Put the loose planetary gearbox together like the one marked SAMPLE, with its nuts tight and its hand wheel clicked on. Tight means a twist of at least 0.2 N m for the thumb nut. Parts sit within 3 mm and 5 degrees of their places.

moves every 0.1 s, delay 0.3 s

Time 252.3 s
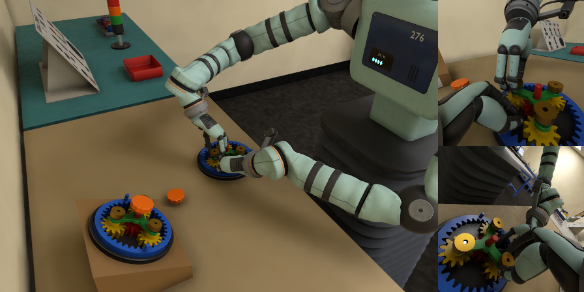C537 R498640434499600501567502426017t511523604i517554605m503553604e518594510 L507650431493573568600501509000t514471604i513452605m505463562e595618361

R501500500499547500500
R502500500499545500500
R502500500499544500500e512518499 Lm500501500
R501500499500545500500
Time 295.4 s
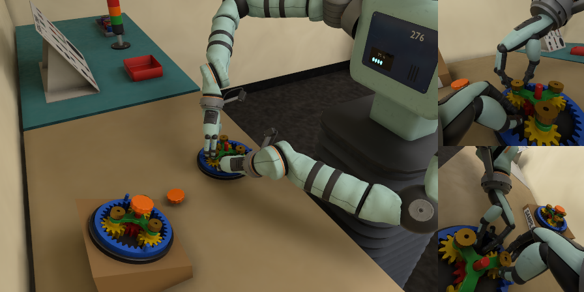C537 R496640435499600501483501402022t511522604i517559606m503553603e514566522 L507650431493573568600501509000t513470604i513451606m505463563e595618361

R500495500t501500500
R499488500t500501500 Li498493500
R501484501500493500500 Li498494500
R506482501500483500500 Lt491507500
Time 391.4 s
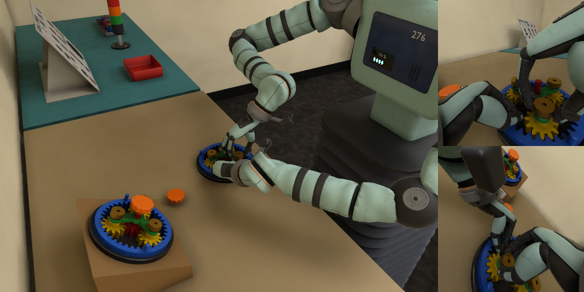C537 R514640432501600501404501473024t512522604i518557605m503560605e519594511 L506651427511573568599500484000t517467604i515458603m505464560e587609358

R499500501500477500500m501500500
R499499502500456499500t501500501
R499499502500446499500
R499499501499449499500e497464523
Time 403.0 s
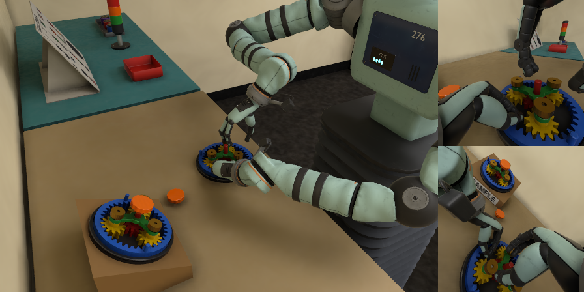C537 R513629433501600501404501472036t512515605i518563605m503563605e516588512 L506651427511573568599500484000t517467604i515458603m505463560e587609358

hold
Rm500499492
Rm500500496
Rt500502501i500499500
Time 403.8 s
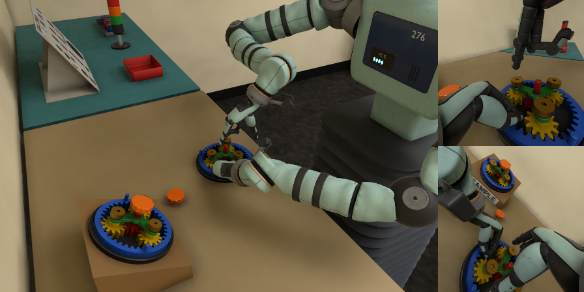C537 R513629433500600502404501471059t512491604i513587604m505537563e516588512 L506651427511573568599500484000t517467604i515458603m505463560e587609358

R505501500515463512500i500488500
R507502500515459516500t500503498i500495500e498489507
R507504501513458520500t499507499i500496500e499488512
R507506502509457521500t499503500i500495500e502488520
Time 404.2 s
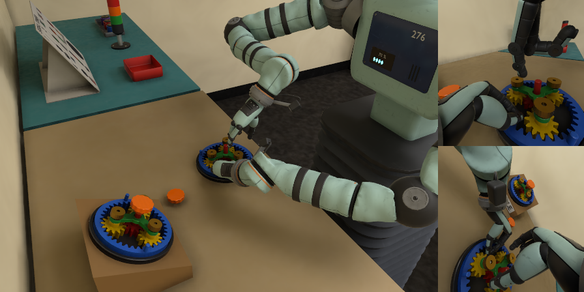C537 R515629433480596520430500429035t513505605i513569605m505537563e515585512 L506651427511573568599500484000t517467604i515458603m505463560e587609358

R507508504506459521500t501514499i502483497m500500498e505489526
R506510505503462520500t500503500i499500500m501500500e508491528
R505511505500466518500t500510499i500495499m500500499e509490527
R503510504497471515500t499498500i499508501m500500501e508490523
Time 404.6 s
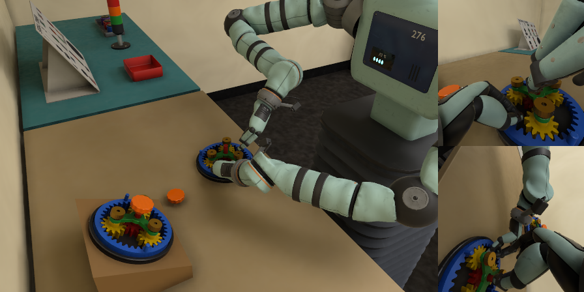C537 R517632433440580508487500401025t513511604i513561605m505537562e516580520 L506651427511573568599500484000t517467604i515458604m505463560e587609358

R499510502498481509500
R495511499499492503500
R492510497
R492509497i500501500
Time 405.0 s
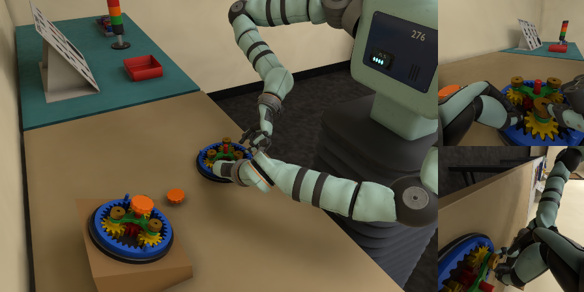C537 R518635434427565480527501404020t513516604i513561605m505536562e519576527 L506651427511573568599500484000t517467604i515458604m505463560e587609358

R495507498
R497504498
hold
hold
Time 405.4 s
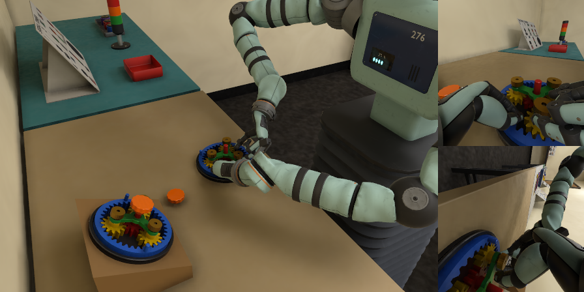C537 R515640433427564477531500405025t512514604i513565605m505537562e519578528 L506651427511573568599500484000t517467604i515458603m505463560e587609358

Rt501501500
R499500500t501506500i500494500
Rt500511500i500489500
Rt501507499i501493499m500500499
R499500500500502500500t500499500i500499500m500500501
R499500499500508500500t500499500i500499500
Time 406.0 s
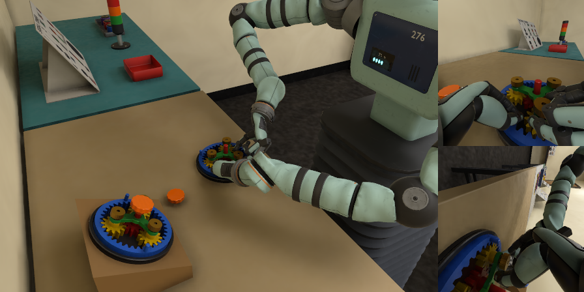C537 R515641433427564477530500405020t513517604i513562605m505536562e519579528 L506651427511573568599500484000t517467604i515458604m505463560e587609358

R500499498500515500500t501512497i501487497m500500499
R501499497500518500500t502524492i503476491m500500497
R501499498500518500500t503529488i505471486
R501499498500518501500i505473488m500500497e505525484
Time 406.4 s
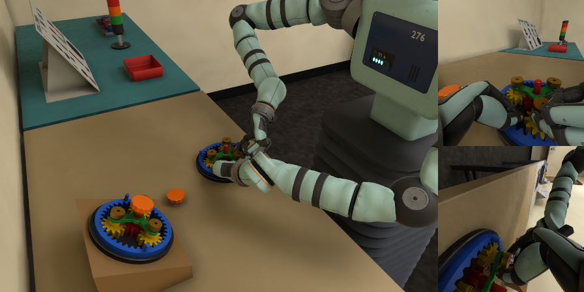C537 R515641433425564483522500402015t513520604i513557605m505536563e520583526 L506651427511573568599500484000t517467604i515458604m505463560e587609358

R500499498500517501500t504529488i505472487m500500497
R500498499500511500500t505529488
Ri504473488m500500497
hold
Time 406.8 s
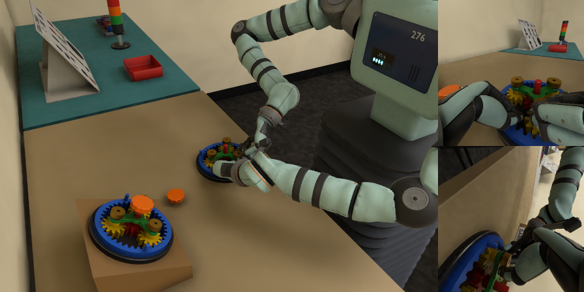C537 R515641432423564504495500400010t511523604i514554604m505537559e522594519 L506651427511573568599500484000t517467604i515458604m505463560e587609358

Rt506528489i503476489m500500497
R500499501t505521493i503482493
Rt502507498i501493498m500500501
R500498501t500499500i499500500
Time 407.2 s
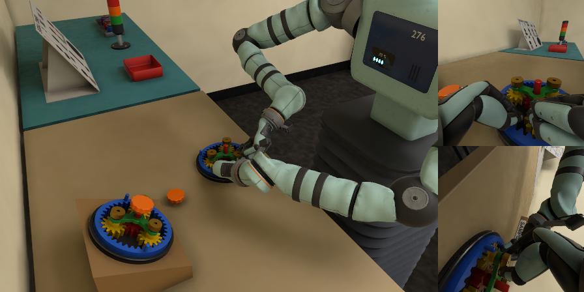C537 R515641432424564508489500401010t511522604i514554604m505537556e522595519 L506651427511573568599500484000t517467604i515458603m505463560e587609358

Ri499501500
R500499500t500498500i500501500
Rt500498500i500501500
Rt500493500i499505500m500500501
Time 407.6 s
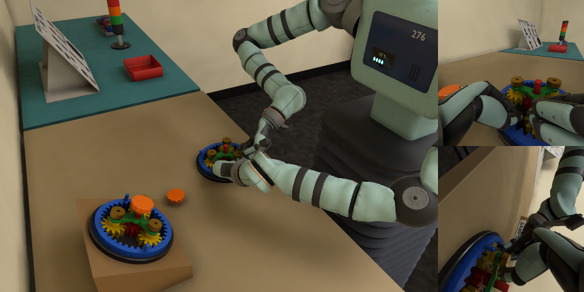C537 R515641432424564508489500401013t511521604i514556605m505537556e522595519 L506651427511573568599500484000t517467604i515458604m505463560e587609358

Rt501492500i499510500m500500503
Rt502494500i499509500m500500504
Rt501498500i499504500m500500504
Rt501500500m500500503
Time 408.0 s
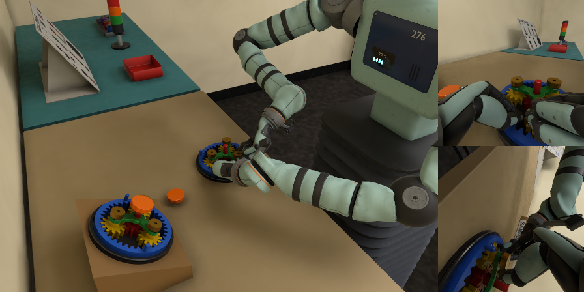C537 R515641432424564509489500401019t511516604i514559605m505537557e522595519 L506651427511573568599500484000t517467604i515458604m505463560e587609358

R499499501500490500500
R498500503500477500500m500500501
R498500504500470500500
R499500504500468499500t500501500i500499500
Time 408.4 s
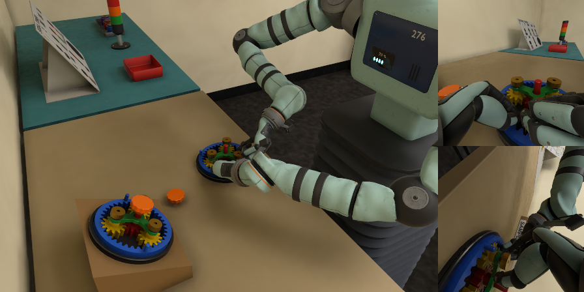C537 R515641432423564504495500400026t512513604i513565605m505536562e522593520 L506651427511573568599500484000t517467604i515458604m505463560e587609358

R499499503500477499500t500507500i500494500
R499499501t500511500i500489500
Rt501506500i501495500
Rt500499500i500500501
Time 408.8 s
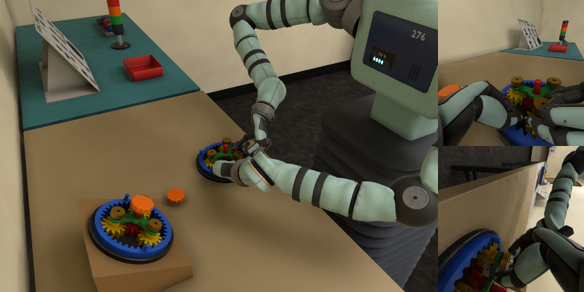C537 R515641433427563475532500405025t513514604i513565605m505536562e520580527 L506651427511573568599500484000t517467604i515458603m505463560e587609358

R499500498500507500500t500498500i500497500e498505494
R500499497500518500500t501509498i501490498
R501499497500523500500t502522494i503478493m500500498
R501499497501525500500t500501500i500498500m500500501
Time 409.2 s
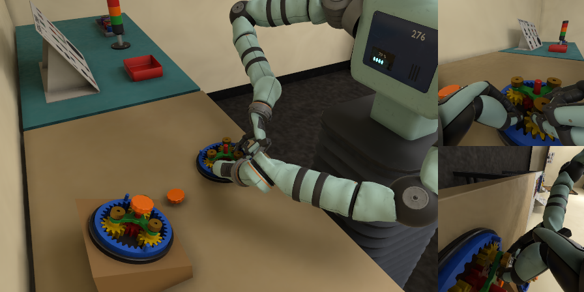C537 R514641433427564475532500405016t513519604i513559606m505536562e519578528 L506651427511573568599500484000t517467604i515458604m505463560e587609358

R501499497501526500500t501512497i501488496m500500499
R501499497500525501500t503524491i504477490m500500498e510538477
R501499498500518501500t504530488i505471486
Rt505529488m500500497
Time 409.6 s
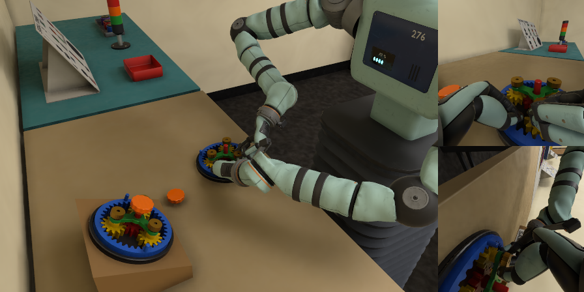C537 R514641432423564500501500400012t512521604i513555605m505536562e520588523 L506651427511573568599500484000t517467604i515458604m505463560e587609358

R502498500t506530488m500500497
Rt506528489i504475489 L502508500
Rt505524491i503478491m500500498
Rt502511497i501489497m500500499
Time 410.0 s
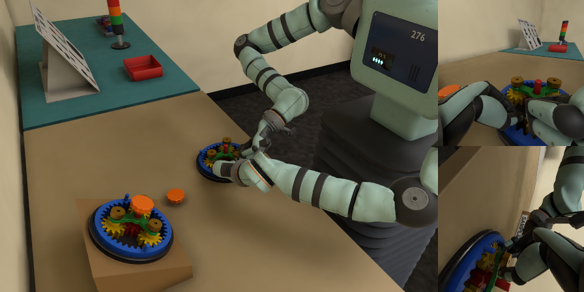C537 R514641432424564515480500402010t511522604i514553604m506536558e523599516 L506651427511573568599500484000t517467604i515458603m505464560e587609358

R502498500t500499500i500499500m500500501
Rt500499500i501500500
R501498500t500498500i501501500
Ri500501499
Rt500497499i500503499
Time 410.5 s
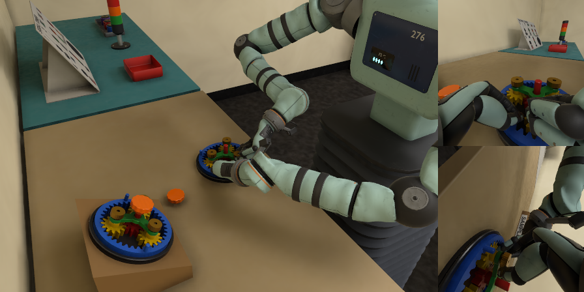C537 R514641432424564515480500402013t511520604i514555605m506536557e523599516 L506651427511573568599500484000t517467604i515458603m505463560e587609358

Rt501492500i499509500m500500502
Rt501493500i499510500m500500503
R500499500t502496500i499506500m500500504
Rt501499500
R500499501500493500500
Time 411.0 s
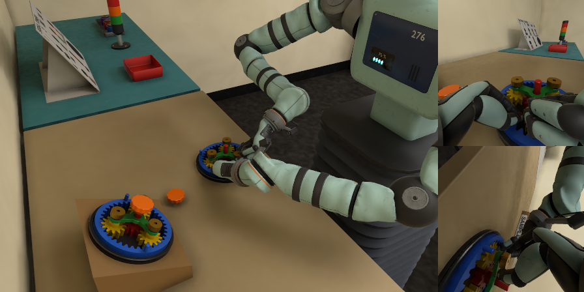C537 R514641432424564516480500402021t511515604i514562605m506536559e523599516 L506651427511573568599500484000t517467604i515458603m505463560e587609358

R500499502500479500500
R499499504500469500500
R498499505500465499500
R499500504500471499500t501505500i500495500
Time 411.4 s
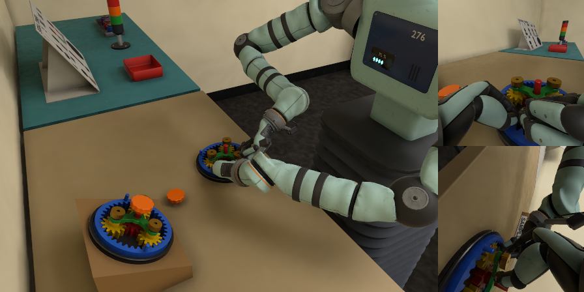C537 R515641432424564512484500401025t512513604i513565605m506536562e523597517 L506651427511573568599500484000t517467604i515458604m505463560e587609358

R499500502500485499500t501511500i500490500
R499500500t500511500i500489500
Rt500506499i500495499
R500500498500504500500t501515496i502485496m500500498e498503495
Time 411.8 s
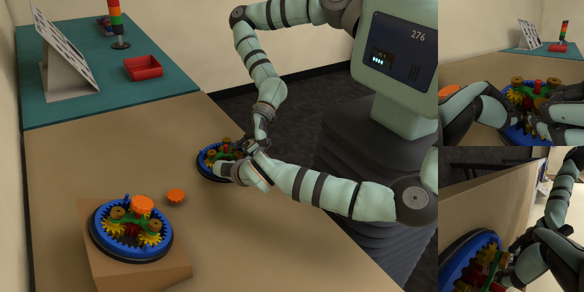C537 R515641433426563477529500404024t512514604i513564605m506536562e519579528 L506651427511573568599500484000t517467604i515458603m505463560e587609358

R500500498500514500500t503526489i504475489m500500497e499514489
R500499497500522500500t504530487i505472487
R502499497500524500500t505531486i503471486m500500497
R503500498501519500500
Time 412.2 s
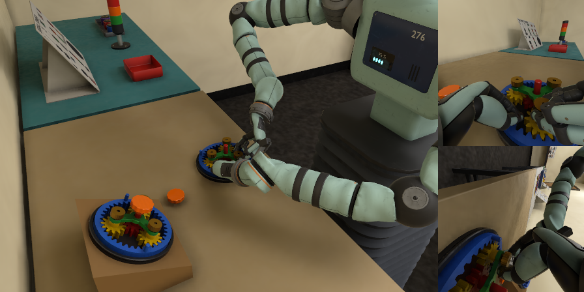C537 R514641433427564476531500405011t512523604i513556604m506536562e519578527 L506651427511573568599500484000t517467604i515458603m505463560e587609358

R502499499501510500500i503473487m500500497
Rt509532485i504474488
hold
Rm500500498
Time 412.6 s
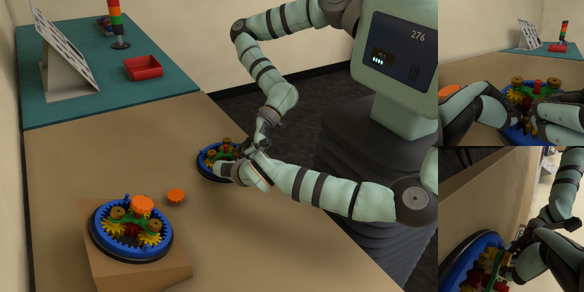C537 R514641432423564500501500400010t509523604i514554604m506537558e521590521 L506651427511573568599500484000t517467604i515458603m505463560e587609358

Rt505519494i502484495m500500499
Rt500502500i500498500m500500501
R500498500t500499500i500501500
R500498500t500499500m500500501
Rt500498499i500501499
Rt500498500i500502500
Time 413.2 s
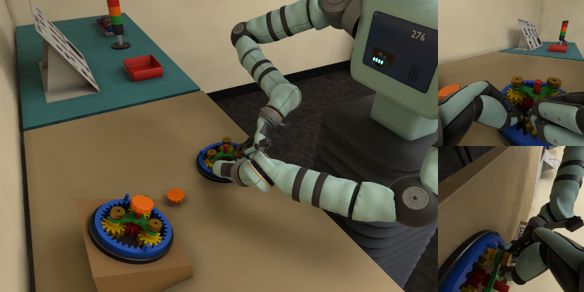C537 R514641432423564502498501400012t510522604i514555605m506536556e521591521 L506651427511573568599500484000t517467604i515458604m505463560e587609358

Rt501490500i499509501m500500502
Rt502492500i499511501m500500504
Rt502495500i499507500m500500505
Rt502499500i500501500
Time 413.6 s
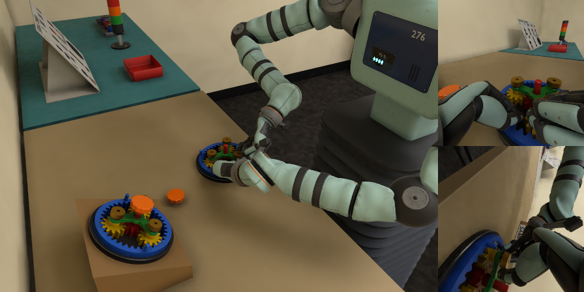C537 R514641433423564502498501400015t510519604i514558604m506537556e521591521 L506651427511573568599500484000t517467604i515458604m505463560e587609358

R500495500
R501490499m500500501
R502485499e496493498
R501482499500499500500
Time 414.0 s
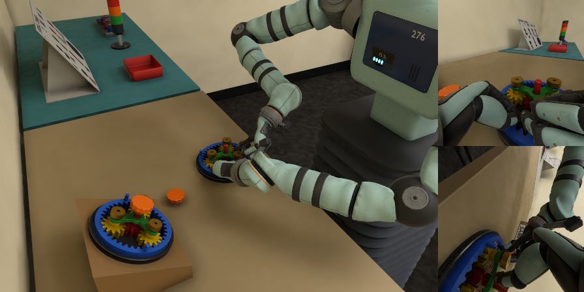C537 R514640433423564502497501400026t512513604i513566605m506536561e521591521 L506651427511573568599500484000t517467604i515458603m505463560e587609358

R491483501500494497500
R479487505500489495500
R473492507501486494500
R472497507501485494500
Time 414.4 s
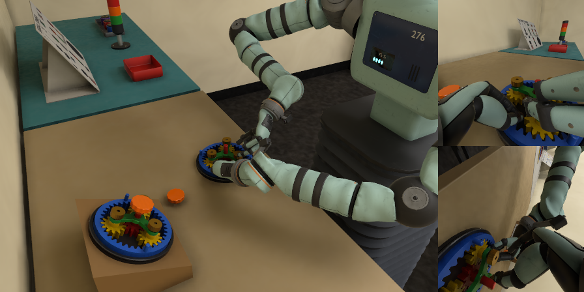C537 R515634432424565501500500400025t512513604i513565605m506536562e519588521 L506651427511573568599500484000t517467604i515458604m505463560e587609358

R473501506501485493500
R475505504501486494500
R483510501500492496500
R492514499
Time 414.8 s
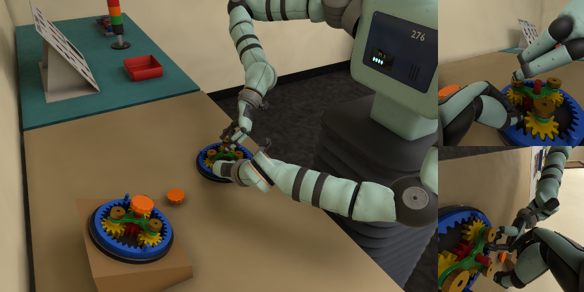C537 R504632435431571486520501402025t513513604i513565605m506536562e518571529 L506651427511573568599500484000t517467604i515458604m505463560e587609358

R496514499
R498512499
R499508499
R499504499
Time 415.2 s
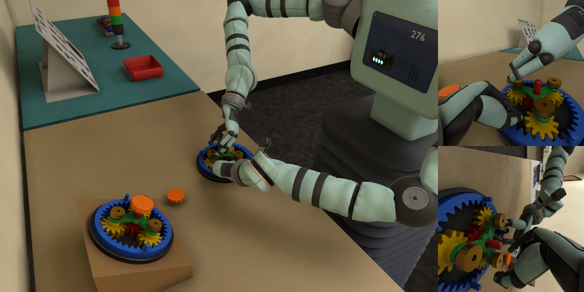C537 R498637435436574480530500405025t513513604i513565605m506536562e518567529 L506651427511573568599500484000t517467604i515458604m505463560e587609358

hold
R500500500
hold
hold
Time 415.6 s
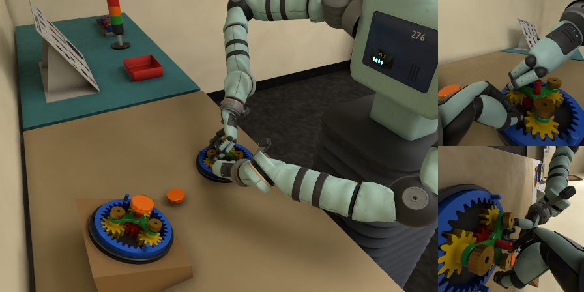C537 R497641435436574480530500405025t513513604i513565605m506536562e518571529 L506651427511573568599500484000t517467604i515458603m505463560e587609358

R499499499501499500500t500503500i499498500
Rt500508500i499492500
R499499499t500504500i500495500
R500499499500501501500t501509499i501491499m500500499
R500499499500508501500t500501500i500498500m500500501
R500499498500515500500t500503500i500496500
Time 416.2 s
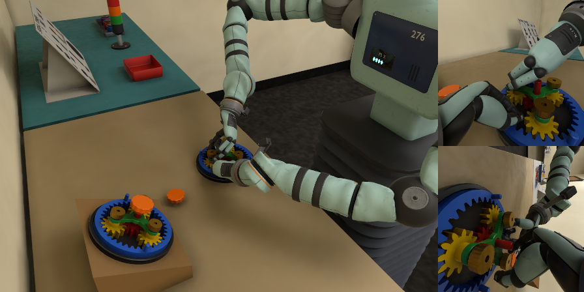C537 R497641435436574480531501405021t513516604i512563605m506536562e518570528 L506651427511573568599500484000t517467604i515458603m505463560e587609358

R500499498500518500500t500504499i500495499e499513493
R500498498500518500500t501517496i502483495m500500498
R501499498500518500500t503527489i505473488
R500499498500517501500t503529488i505471487m500500497
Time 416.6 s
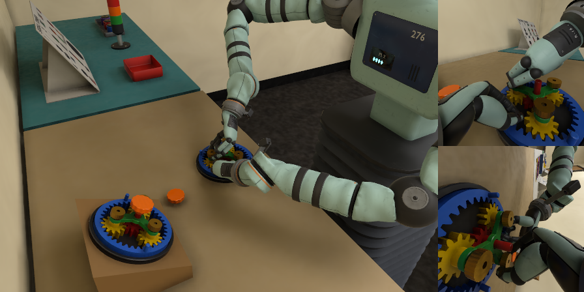C537 R497641434434574488519501402014t513520604i513558605m506536562e518573527 L506651427511573568599500484000t517467604i515458604m505463560e587609358

R500499499500510501500t504530487i506470486m500500497
Rt505530487
R500499500500501500500i505471486m500500497
Ri505472487
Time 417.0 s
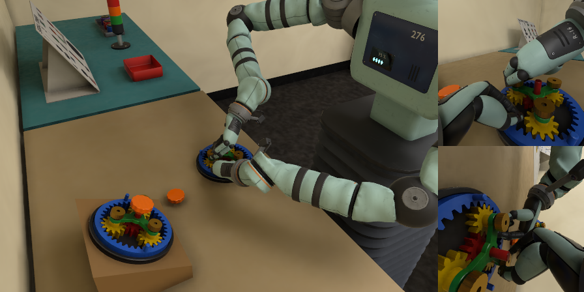C537 R496641434433574507491501400010t511523604i513554604m506536560e517581523 L506651427511573568599500484000t517467604i515458604m505463560e587609358

Rt504523492i503479492
Rt501508498i501493498m500500501
R500498500t500499500i501500500
Rt500499500i500501500
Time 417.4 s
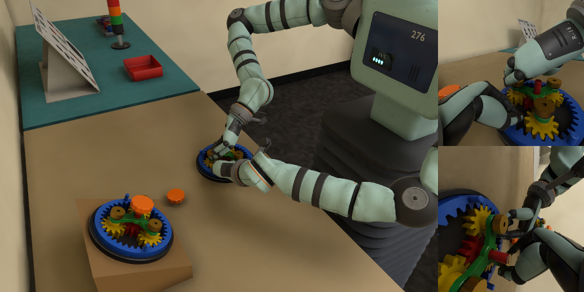C537 R497641434433574507490500401010t511523604i513555605m506536557e518581522 L506651427511573568599500484000t517467604i515458604m505463560e587609358

Rt500498500i500501500
Rt500498500i500502500
Rt501493500i500505500m500500501
Rt501492500i500510500m500500503
Ri500508500
Rt501497500i500503500m499500503
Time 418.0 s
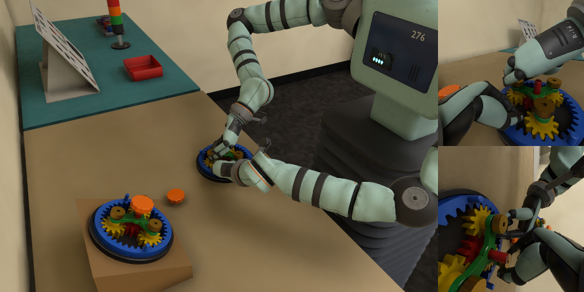C537 R496641434433574507489500401014t511520604i513557605m506536558e517581522 L506651427511573568599500484000t517467604i515458604m505463560e587609358

hold
R500499501500492500500t501500500
R500498502500480499500
R500498503500474499500
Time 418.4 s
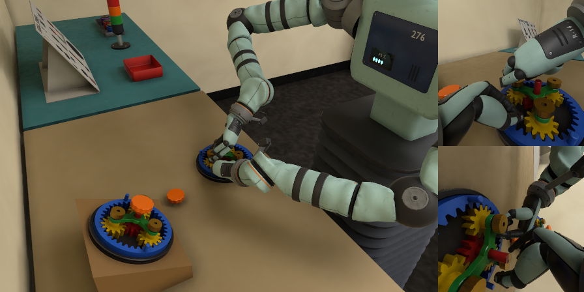C537 R496640434433574508489500401026t512513604i513566605m506536561e517581522 L506651427511573568599500484000t517467604i515458604m505463560e587609358

R499499503500473500500t500501500
R499499502500481500500t500507500i500494500
R499500501500492499500t500512500i500489500
Rt500506499i500495499
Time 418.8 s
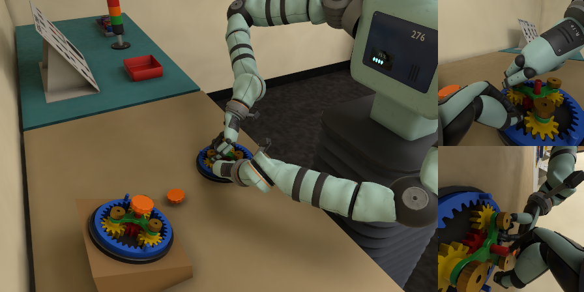C537 R497640434434574488519501402025t513513604i513565605m505536562e518572528 L506651427511573568599500484000t517467604i515458604m505463560e587609358

R500499499500500500500t500499500i500501500
R500499499500506500500t500502500i500497500
R500499498500513500500t502516496i502484496m500500499
R501499498500517500500t503528490i504473490m501500497e499513493
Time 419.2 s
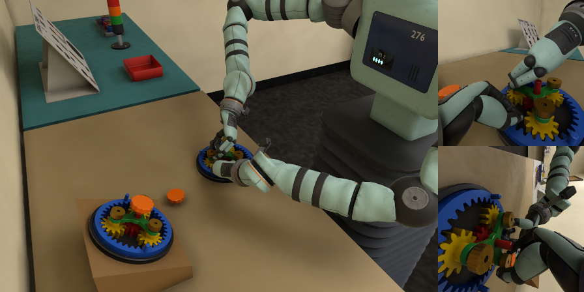C537 R497641435436574480530500405014t513521604i513558605m505536562e518570528 L506651427511573568599500484000t517467604i515458603m505463560e587609358

R501498498500518500500t504531487i505471486
R501498498500518500500i505472487m500500497
R501498498500518501500t504530487i505471487m500500497
R501498499500513501500t505531486
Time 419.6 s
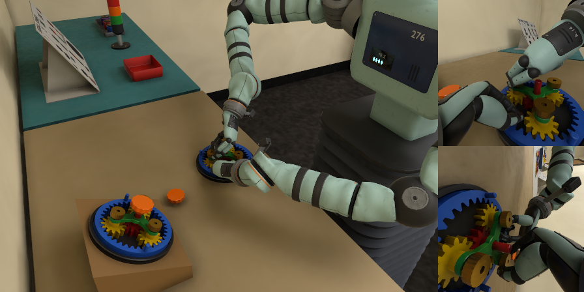C537 R497641434433574493511500401010t512523604i513555604m505536560e517576526 L506651427511573568599500484000t517467604i515458603m505463560e587609358

R501499500500506500500i504472487m500500497
R501499500t506529487i503473487
Rt506528489i503475489m500500498
Rt506524491i503478491m500500498
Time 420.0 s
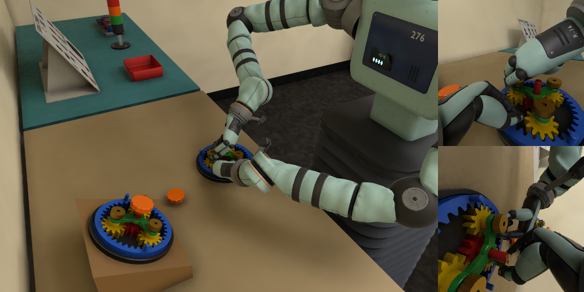C537 R497640434433574507490500401010t510523604i515554605m506536557e518581523 L506651427511573568599500484000t517467604i515458603m505463560e587609358

Rt503512497i501490497m500500499
R500497500t500500499i501500500m500500501
Rt500499500i501501500
Rt500499500i500501500
Rt500498500i500501500
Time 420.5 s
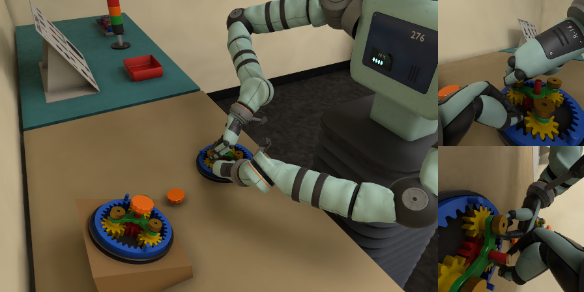C537 R497640434433574507489500401011t510522604i514555605m505536554e517581523 L506651427511573568599500484000t517467604i515458604m505463560e587609358

Rt500497500i500503500
Rt501492500i500510500m500500503
Rt502493500i499510500m500500505
Ri499505500m500500505
Rm500500504
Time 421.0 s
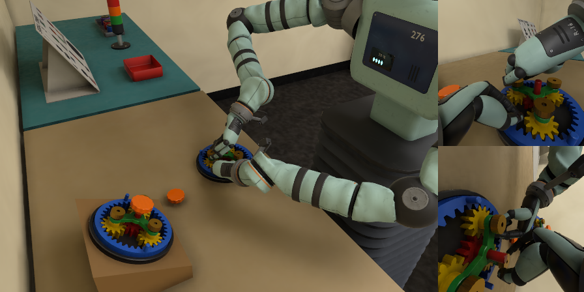C537 R497640434433574507489500401015t510520604i514558605m505536555e517581523 L506651427511573568599500484000t517467604i515458604m505463560e587609358

R500500500500495500500t501500500
R500500502500484500500
R499500503500476500500
R499500503500473500500m500500501
